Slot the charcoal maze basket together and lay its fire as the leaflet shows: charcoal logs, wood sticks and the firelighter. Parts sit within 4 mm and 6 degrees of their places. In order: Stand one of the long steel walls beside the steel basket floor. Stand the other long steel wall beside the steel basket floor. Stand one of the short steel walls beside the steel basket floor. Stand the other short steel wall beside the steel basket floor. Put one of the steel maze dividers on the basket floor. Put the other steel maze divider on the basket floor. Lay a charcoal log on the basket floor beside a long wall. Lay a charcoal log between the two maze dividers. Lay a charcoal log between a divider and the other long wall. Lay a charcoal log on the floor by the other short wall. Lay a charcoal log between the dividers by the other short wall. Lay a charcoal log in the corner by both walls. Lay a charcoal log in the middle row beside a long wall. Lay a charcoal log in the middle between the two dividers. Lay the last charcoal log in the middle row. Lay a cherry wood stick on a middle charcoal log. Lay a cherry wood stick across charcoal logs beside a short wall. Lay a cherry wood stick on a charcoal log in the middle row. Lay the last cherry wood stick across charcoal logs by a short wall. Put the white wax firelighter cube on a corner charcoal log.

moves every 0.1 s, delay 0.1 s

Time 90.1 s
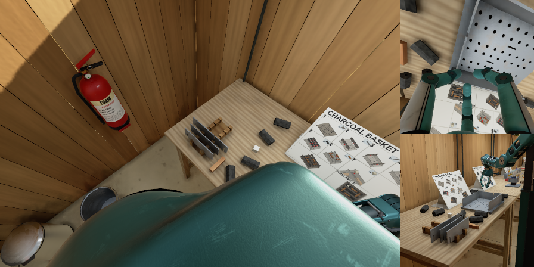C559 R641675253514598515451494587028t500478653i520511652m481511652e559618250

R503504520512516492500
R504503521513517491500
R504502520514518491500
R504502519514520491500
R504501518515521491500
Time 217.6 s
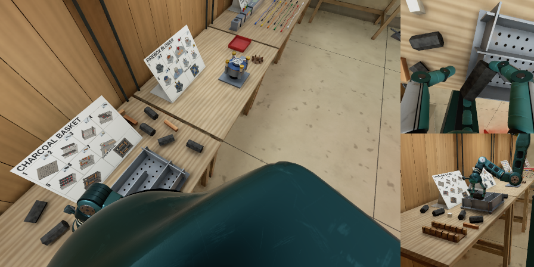C559 R423678259500600500582500558082t500465652i548528653m451528652e490648242

R513495515500515500500
R513495515501515499500
R513496515501515499500
R514497516501515500500
R515498517500515500500
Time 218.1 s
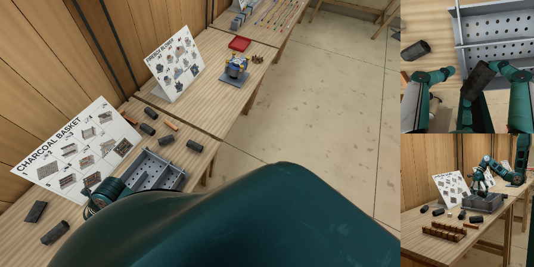C559 R430676267500600500594500533082t500465652i548528653m451528652e495648240

R516499518500515500500
R516500519500515500500
R516501519501515499500
R517501520501515499500
R517501520501515500500
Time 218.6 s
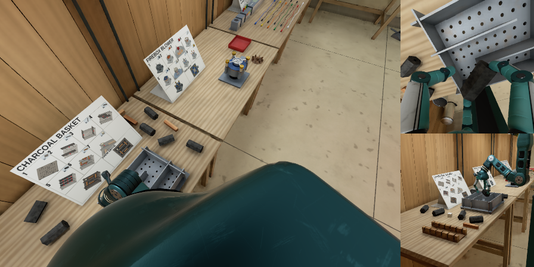C559 R438676277500600500600500506082t500465652i548528653m451528652e498648237

R517501520500515500500
R516501520500515499500
R516501520500516499500
R516501520501516500500
R517501519501515500500
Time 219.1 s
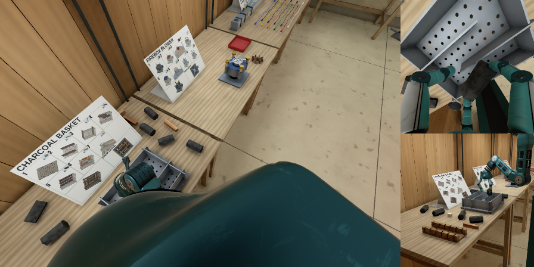C559 R447677288500600499597500478082t500465652i548528653m451528652e498648235

R517501519501515499500
R517501520500515499500
R517500521500515500500
R516501520500514500500
R514503518501512499500
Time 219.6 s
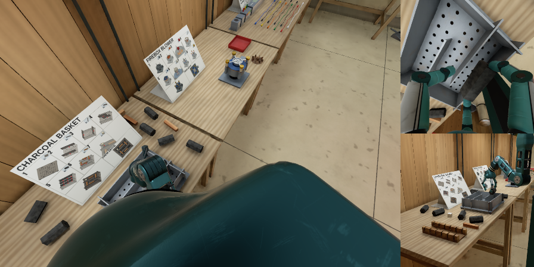C559 R456677298500600499588500452082t500465652i548528653m451528652e497648236

R512504515501509499500
R509504511500506500500
R505503507
R503503504
R501501502501500499500
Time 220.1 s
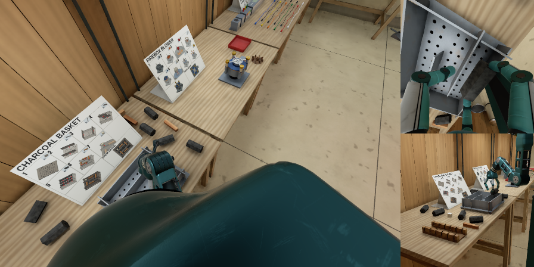C559 R460679303500600499583500444082t500465652i548528653m451528652e496648237

hold
hold
hold
R500503500
R500506500500499500500
R501511499
